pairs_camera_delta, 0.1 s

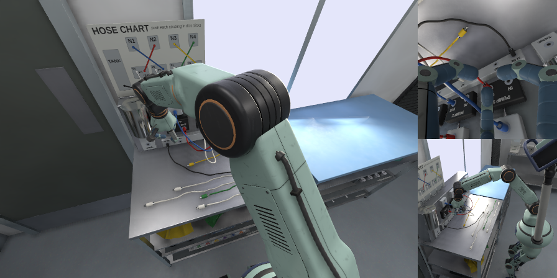R -168 -11 683, 3 54 84, -67 -61 42, 28, tips 0 -22 133, 19 11 133, -19 11 133. Base. Head -15 45. Camera 696, 0 -71 -71

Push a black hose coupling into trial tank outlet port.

position x=+38 y=-15 z=-48 rotation rx=-2.3 ry=+1.9 rz=+0.9 grip=+1 thumb thumb_x=+0 thumb_y=+0 thumb_z=+0 index index_x=+0 index_y=+0 index_z=+0 middle middle_x=+0 middle_y=+1 middle_z=+0 | head pan=-0.1 tilt=+0.0
